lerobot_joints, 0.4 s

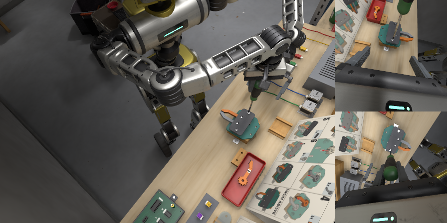R joints 99 -12 -85 69 -82 96 -65, 391 140 234, -1 -1 -100, -55 -84 1, 29. L joints 82 87 -106 122 -57 35 -64, 364 224 119, 26 -72 -65, -94 -34 0, 110. Torso joints 463. Base. Camera 661 -258 881, -49 14 -86, 50 85 -15
{"right_j1.pos": 98.8, "right_j2.pos": -12.3, "right_j3.pos": -85.4, "right_j4.pos": 68.6, "right_j5.pos": -82.2, "right_j6.pos": 96.1, "right_j7.pos": -64.9, "right_grip.pos": 26, "left_j1.pos": 82.3, "left_j2.pos": 87.3, "left_j3.pos": -106.1, "left_j4.pos": 121.6, "left_j5.pos": -56.6, "left_j6.pos": 35.0, "left_j7.pos": -64.1, "left_grip.pos": 100, "t1.pos": 463.0, "forward.pos": 0.0, "left.pos": 0.0, "turn_left.pos": 0.0}

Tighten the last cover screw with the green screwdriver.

{"right_j1.pos": 97.8, "right_j2.pos": -12.2, "right_j3.pos": -84.2, "right_j4.pos": 69.3, "right_j5.pos": -84.2, "right_j6.pos": 97.3, "right_j7.pos": -119.8, "right_grip.pos": 0, "left_j1.pos": 82.3, "left_j2.pos": 87.3, "left_j3.pos": -106.1, "left_j4.pos": 121.6, "left_j5.pos": -56.6, "left_j6.pos": 35.0, "left_j7.pos": -64.1, "left_grip.pos": 100, "t1.pos": 463.0, "forward.pos": -0.2, "left.pos": 0.0, "turn_left.pos": 0.0}
